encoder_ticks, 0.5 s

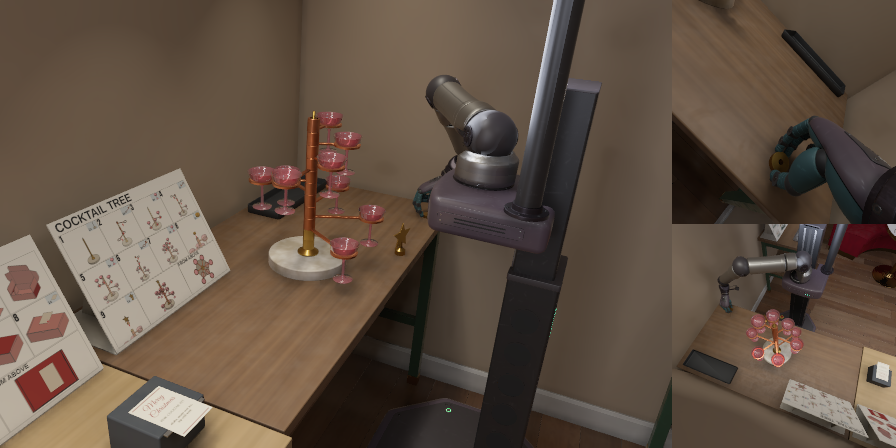R joints 56 86 -35 62 88 69 -135, 310 -497 15, 0 1 -100, 97 25 0, 25, tips 15 23 125, 24 62 126, 6 64 126, -10 41 66, -21 39 59. Torso joints 783. Base. Camera -151 1326 775, 37 -84 -41, -90 -42 6
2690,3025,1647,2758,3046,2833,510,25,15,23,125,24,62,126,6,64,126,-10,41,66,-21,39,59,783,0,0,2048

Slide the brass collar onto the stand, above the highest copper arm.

2687,3009,1645,2769,3040,2839,514,9,16,41,121,23,54,123,6,57,123,-10,40,61,-21,39,55,783,0,0,2048
